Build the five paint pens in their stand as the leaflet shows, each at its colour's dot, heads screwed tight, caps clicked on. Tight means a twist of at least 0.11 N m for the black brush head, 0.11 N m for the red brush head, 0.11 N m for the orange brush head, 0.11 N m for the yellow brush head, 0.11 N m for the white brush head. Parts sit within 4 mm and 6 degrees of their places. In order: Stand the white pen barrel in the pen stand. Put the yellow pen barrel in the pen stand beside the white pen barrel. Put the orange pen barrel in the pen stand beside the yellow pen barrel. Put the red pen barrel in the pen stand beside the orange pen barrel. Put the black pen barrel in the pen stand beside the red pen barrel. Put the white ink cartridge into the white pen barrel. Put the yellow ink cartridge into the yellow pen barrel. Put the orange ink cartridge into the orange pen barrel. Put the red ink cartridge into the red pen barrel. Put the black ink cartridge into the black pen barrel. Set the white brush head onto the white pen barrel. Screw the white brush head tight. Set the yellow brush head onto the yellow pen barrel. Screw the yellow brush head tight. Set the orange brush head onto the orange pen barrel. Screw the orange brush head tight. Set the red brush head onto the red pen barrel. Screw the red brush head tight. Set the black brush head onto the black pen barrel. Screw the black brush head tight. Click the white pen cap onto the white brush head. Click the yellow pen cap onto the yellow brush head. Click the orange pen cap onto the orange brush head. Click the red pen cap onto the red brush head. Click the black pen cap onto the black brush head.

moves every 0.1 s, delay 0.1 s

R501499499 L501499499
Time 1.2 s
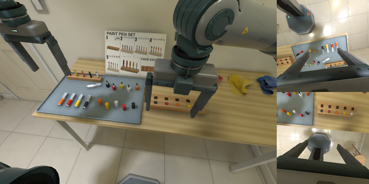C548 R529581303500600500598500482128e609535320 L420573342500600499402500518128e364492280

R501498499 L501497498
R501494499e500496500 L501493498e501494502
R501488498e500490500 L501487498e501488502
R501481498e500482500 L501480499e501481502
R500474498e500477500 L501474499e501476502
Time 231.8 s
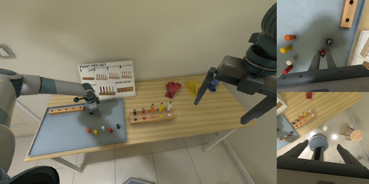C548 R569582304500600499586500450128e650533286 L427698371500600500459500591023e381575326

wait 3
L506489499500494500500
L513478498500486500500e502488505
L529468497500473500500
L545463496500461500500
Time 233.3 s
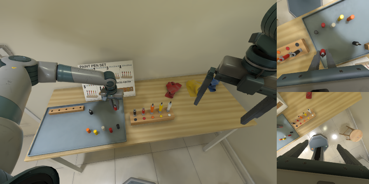C548 R569582304500600499586500450128e650533286 L471671368500600499400500492023e401568340

L580466496500442500500e560498523
L580470497500443500500e565499521
L577481496501446499500
L570493496501451499500
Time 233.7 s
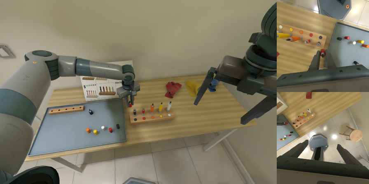C548 R569582304500600499586500450128e649533286 L496661367500600499425499434023e420568347

L552508495501460499500
L532517496500469499500
L515516497500481500500
L505509499
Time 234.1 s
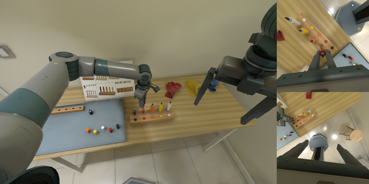C548 R569583304500600499586500450128e649533286 L512663367500600499459500409023e432574348

hold
hold
hold
L498501500
L497503500
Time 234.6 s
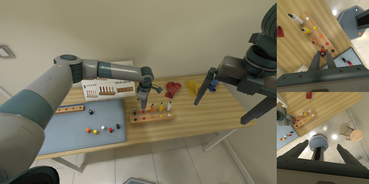C548 R569582304500600500586500450128e649533286 L513665367500600500464500407023e433574348

L496507499
L496512499
L497517499e502508498
L498519499
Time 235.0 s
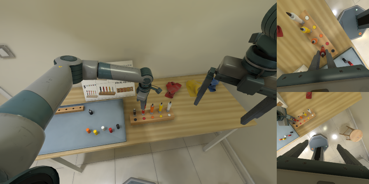C548 R569582304500600499586500450128e649533286 L512668367500600499464500407023e433576348

L499515498501500500500
hold
L499504498
hold
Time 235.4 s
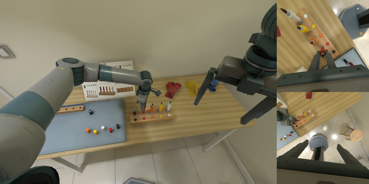C548 R569583304500600500586500450128e649533286 L512671367500600500464500407023e434578348

hold
L498504499499523499500
L498504499499547500500e502496501
L498505499500566500500e503493502
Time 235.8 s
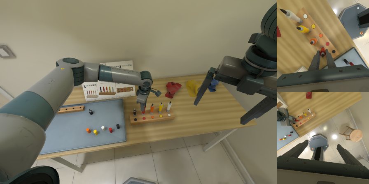C548 R569583305500600500586500450128e649534286 L512671367500600500454500411023e434577348

L498505498500574500500e506492503
L498505498500576500500e506492503
L498505498500577500500e504494502
L497505498499578500500e505494502
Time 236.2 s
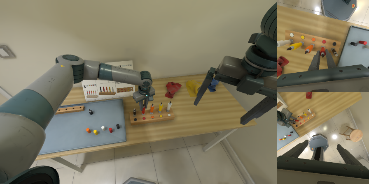C548 R569582305500600500586500450128e649534286 L512671367501600500405501470023e435573349

L497505498500578501500e506494502
L497505498500578501500e507494502
L497505498500578501500e508495502
L496505498500578501500e508495502
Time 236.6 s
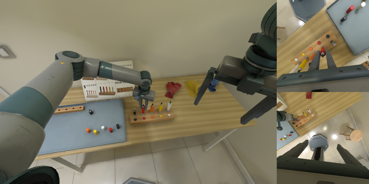C548 R569582305500600500586500450128e649533286 L512671367501600500420501560023e435570350

L496505498500578501500
L496505499500578501500
L496505498501578502500e507497501
L496505498501578502500e510495502
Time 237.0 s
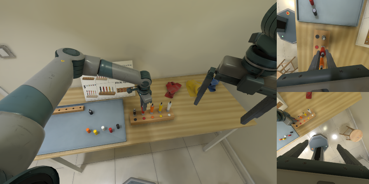C548 R569582305500600500586500450128e649533286 L512672367501600499482501598023e436568350

L496505499501579501500e507496501
L496505499501579501500e506496501
L496505500501578501500e507497501
L496505500501578501500e507497501
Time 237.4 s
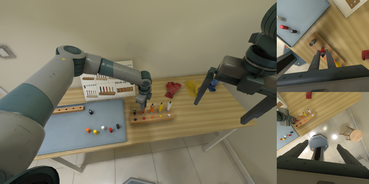C548 R569583305500600500586500450128e649534287 L512672367501600500571500571023e437566351

L496505500501578501500e507498501
L496505500501578501500e507497501
L497505500501578501500
L497505500501578500500
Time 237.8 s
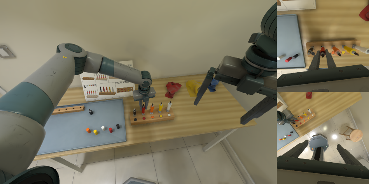C548 R569582305500600500586500450128e649534287 L512672367500600500600500504023e439564351

L498504500501578500500e504500500
L498504500501577500500e504499500
L498504499501564500500e506497501
L498503499501547500500e503500500
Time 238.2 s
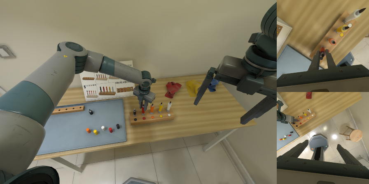C548 R569583305500600500586500450128e649534286 L512672367500600500570500428023e440562351

L499503499501528500500
hold
hold
L498503499500503499500
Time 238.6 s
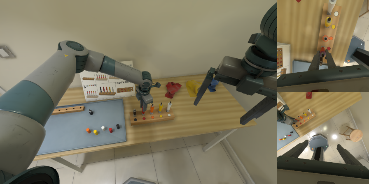C548 R569583304500600499586500450128e649534286 L512672367500600500544500410023e440562351

hold
hold
L499503499500500500500
hold
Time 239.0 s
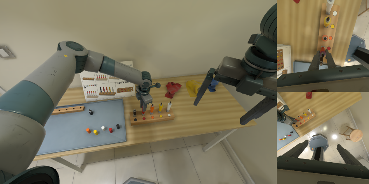C548 R569583304500600500586500450128e649534286 L512672367500600500542500409023e440562351

L499503499500500500515
L499503499500499500510
L499501500500497500500
L499499499500479500500
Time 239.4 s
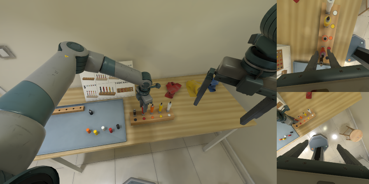C548 R569583304500600499586500450128e649534286 L512673367500600500543500410033e440563351

L499498499501457500500e500502500
L499499499501438500500
L500499499501428500500e501504500
L500499499500424500500
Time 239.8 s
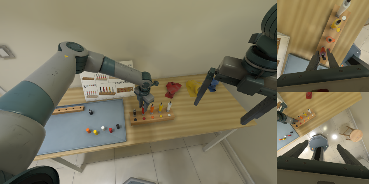C548 R569582304500600500586500450128e649533286 L512673367500600501584501446033e440563351

L500499499500423500500e494517497
L499499500500423500500
L499499500500423500500
L499500499501423500500
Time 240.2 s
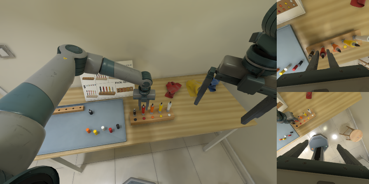C548 R569582304500600499586500450128e649533286 L512673367499600500596501528033e438568350

L499500499501422500500
L499500499500422500500e498510498
L500499500500422500500
L500499499500423500500
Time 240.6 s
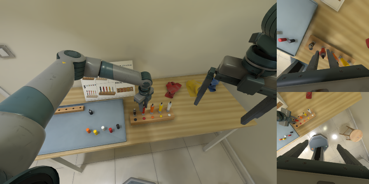C548 R569582304500600499586500450128e649533286 L512673367500600500542500591033e436571349

L500499499500423500500e500510498
L499499499500423500500
L499499499500423500500
L499499499500423500500e498512497
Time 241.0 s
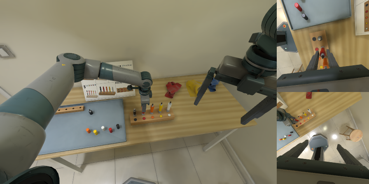C548 R569582304500600499586500450128e649533286 L512673367500600499460500592033e435574348

L499500499500422500500
L499499499500422500500e498510497
L499500499500422500500
L499500499500423500500
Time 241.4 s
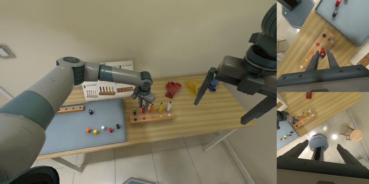C548 R569582304500600499586500450128e649533286 L512673367500600499405500530033e434578347

L499500499500423500500e499513496
L498499499500423500500
L498499499500426500500
L498499499500431500500e499513496
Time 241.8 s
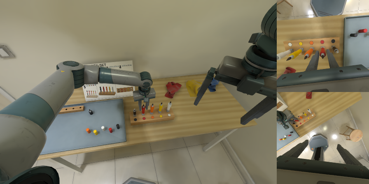C548 R569583304500600499586500450128e649533286 L512673367500600499409500458033e433582346

L499499499500448500500
L499499499500469500466
hold
L500500498501498500500
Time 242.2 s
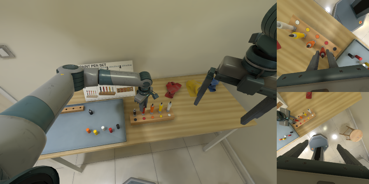C548 R569582304500600499586500450128e649533286 L512673367500600499445500417023e432584345

L500500498501518500500
L499500499500541500500e504492503
L499500499500560500500
L499500499500571500500
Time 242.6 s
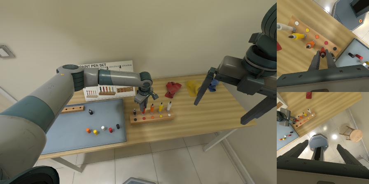C548 R569582304500600500586500450128e649533286 L512673367500600500426500432023e433583346

L499500499500575500500e505487505
L499500499500577500500
L499500499500577500500
L499500499500577500500e507488504
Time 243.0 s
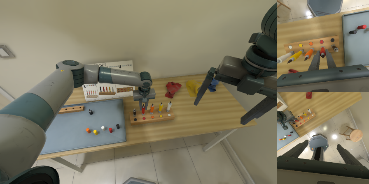C548 R569582304500600499586500450128e649533286 L512673367501600500400501507023e433578347

L499500499500577501500
L499500499500578501500
L499500498500578501500
L499500499500578501500e507491503
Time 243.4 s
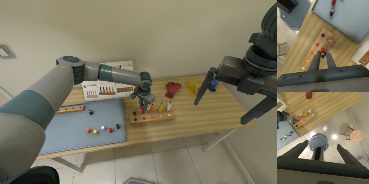C548 R569583304500600499586500450128e649533286 L512673367500600500440500580023e434575348

L498500499500577501500
L498500499500577501500
L498500499500577501500e506492502
L498500500500578501500
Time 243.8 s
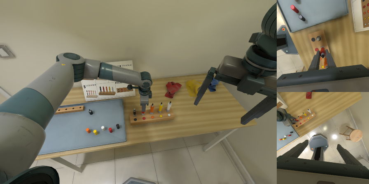C548 R569582304500600500586500450128e649533286 L512673367500600500531500595023e435572349

L498500500500578501500e507491502
L497500500500578501500
L497500500501577500500e506492502
L497500501501577500500
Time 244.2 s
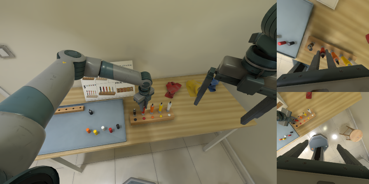C548 R569583304500600500586500450128e649533286 L512673367500600500592500539023e437569350

L498500501501577500500
L498500501501578501500e508492502
L498500501501578500500
L498500501501576500500
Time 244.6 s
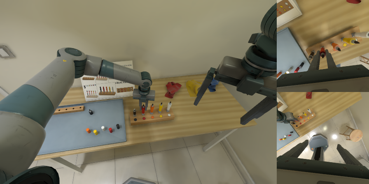C548 R569583304500600499586500450128e649534286 L512673367500600499594499467023e438567350

L498500501501572500500e505495501
L499500501502557500500
L499499500502536500500
hold
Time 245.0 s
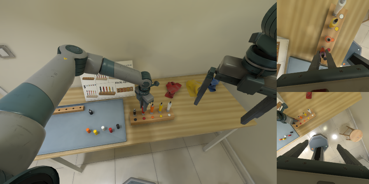C548 R569582304500600500586500450128e649533286 L512673367500600499548499412023e439565351

hold
hold
hold
L499499501501500500514
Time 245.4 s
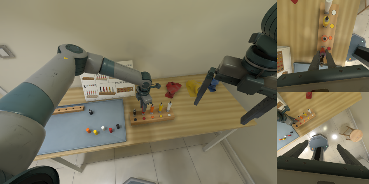C548 R569582304500600499586500450128e649533286 L512673367500600500539500408023e439565351

L499499501501499500510
L499499500501494500500
L500500499500475500500
L500500498500453500500e495515497
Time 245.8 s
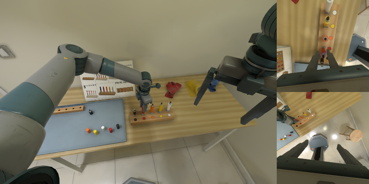C548 R569582304500600499586500450128e649533286 L512673367500600500543500410033e439565350

L499500498500435500500
L499500498500427500500
L499499499500424500500
L499499499500423500500
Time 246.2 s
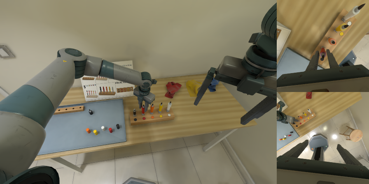C548 R569582304500600500586500450128e649533286 L512674367500600500594500466033e437571349

L499499499500423500500
L499500498500423500500e499511498
L499499498500423500500
L500498499500422501500
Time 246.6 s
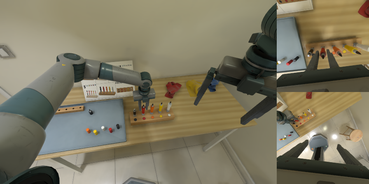C548 R569582304500600499586500450128e649533286 L512673367500600500592500538033e435574349

L499498499500422501500
L499499499500422501500e499511497
L499499500501423500500
L499499500501423500500
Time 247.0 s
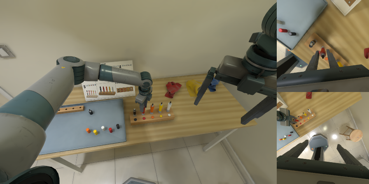C548 R569582304500600499586500450128e649533286 L512673367499600500532501595033e434577348

L499499499500423500500e498512496
L499499499500422500500
L499499499500422500500
L499500499500422500500e500513496
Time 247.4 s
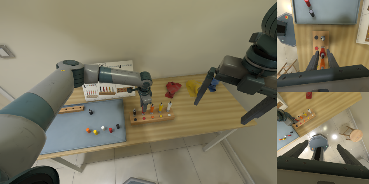C548 R569582304500600499586500450128e649533286 L512673367500600500450500586033e433581346

L499499499500423500500
L499499499500423500500
L499500499500424500500
L499500499500432500500
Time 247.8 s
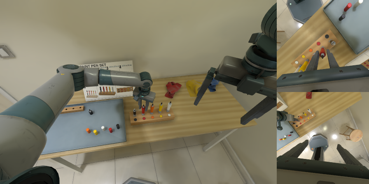C548 R569582304500600499586500450128e649533286 L512673367500600499402500519033e432586345

L498500499500443500500e500512496
L499500499500462500500
L499500499501479500466
L499499499501492500500
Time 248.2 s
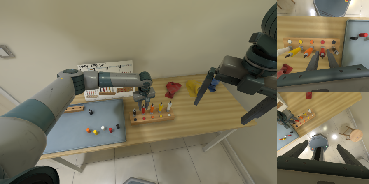C548 R569582304500600499586500450128e649533286 L512673367500600499408500461031e432589344

L499499499500503500500
L499499500500525500500
L499499500500548500500
L499499499500565500500e505485506
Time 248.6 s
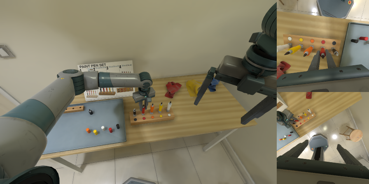C548 R569582304500600499586500450128e649533286 L512673367500600499404500470023e432588344

L500498499500573500500
L500499498500576500500
L500499498500577500500
L499499498500577500500e505486505
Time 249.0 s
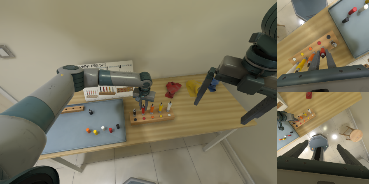C548 R569582304500600499586500450128e649533286 L512673367500600500412500547023e433583346

L499499498500577500500
L499499498500577500500
L499499499500577501500
L498499499499577501500e506487504
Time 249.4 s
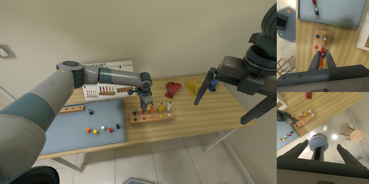C548 R569582304500600499586500450128e649533286 L512674367500600500487500599023e433579347

L498499498499578501500
L497499498500578500500
L497499498500578500500e506488504
L497499499500577501500
